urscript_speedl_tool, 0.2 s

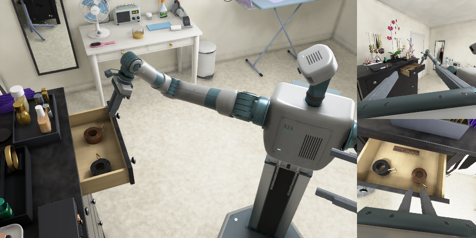R -305 948 1089, -42 89 -18, -40 0 91, 25. L 399 689 543, -84 7 53, 52 -15 84, 128. Camera 1085, 0 67 74, 100 0 0

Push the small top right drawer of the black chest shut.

speedl(in_tool([-0.200, -0.003, -0.031, 0.25, -0.01, -0.52]), a=5) # right
rq_move(227) # right
speedl(in_tool([0.000, 0.002, 0.000, 0.00, 0.00, 0.00]), a=5) # left
rq_move(0) # left
